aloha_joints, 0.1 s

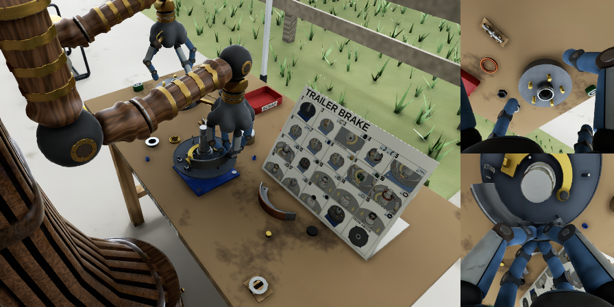R joints 4 -5 -12 101 1 -99 26, 478 -173 124, -5 2 -100, 95 -32 -6, 6, tips 0 -13 178, 10 -1 177, -2 13 178, -12 1 177. L joints 2 -1 -2 107 0 -106 1, 526 233 197, 0 0 -100, -100 1 0, 113, tips 0 66 179, 146 0 158, 0 -66 179, -144 0 159. Torso joints 675. Base. Camera 22 -794 797, 45 60 -66, 81 -59 0
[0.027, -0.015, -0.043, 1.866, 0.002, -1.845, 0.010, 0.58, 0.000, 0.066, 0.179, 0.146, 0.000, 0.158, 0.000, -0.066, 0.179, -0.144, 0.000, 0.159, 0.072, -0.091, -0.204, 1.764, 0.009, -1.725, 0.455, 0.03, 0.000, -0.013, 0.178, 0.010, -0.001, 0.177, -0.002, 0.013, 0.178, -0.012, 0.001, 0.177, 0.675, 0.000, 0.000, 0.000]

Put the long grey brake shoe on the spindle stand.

[0.027, -0.015, -0.043, 1.866, 0.002, -1.845, 0.010, 0.58, 0.000, 0.066, 0.179, 0.145, 0.000, 0.158, 0.000, -0.066, 0.179, -0.147, 0.000, 0.157, 0.073, -0.091, -0.203, 1.760, 0.009, -1.723, 0.455, 0.00, -0.004, 0.011, 0.160, -0.015, 0.016, 0.159, 0.007, -0.022, 0.150, 0.019, -0.016, 0.152, 0.675, 0.000, 0.000, 0.000]
